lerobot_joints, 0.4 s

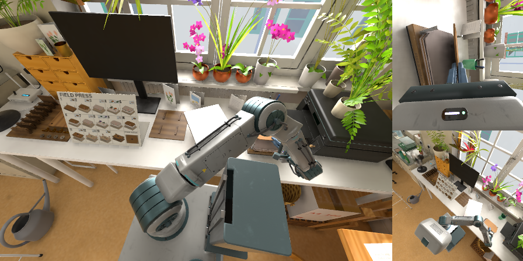R joints 133 64 -34 89 101 88 -47, -387 -425 117, 29 -85 -43, 3 -44 90, 3. Torso joints 506. Base. Head -80 53. Camera -64 77 775, 10 -60 -80, -99 -17 0
{"j1.pos": 133.1, "j2.pos": 64.5, "j3.pos": -33.5, "j4.pos": 88.9, "j5.pos": 101.3, "j6.pos": 87.9, "j7.pos": -47.3, "grip.pos": 3, "t1.pos": 506.2, "forward.pos": 0.0, "left.pos": 0.0, "turn_left.pos": 0.0, "pan.pos": -80.2, "tilt.pos": 52.7}

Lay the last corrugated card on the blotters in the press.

{"j1.pos": 133.0, "j2.pos": 64.5, "j3.pos": -33.5, "j4.pos": 88.8, "j5.pos": 101.4, "j6.pos": 87.8, "j7.pos": -47.2, "grip.pos": 36, "t1.pos": 506.1, "forward.pos": 0.0, "left.pos": 0.0, "turn_left.pos": 0.0, "pan.pos": -80.2, "tilt.pos": 52.7}
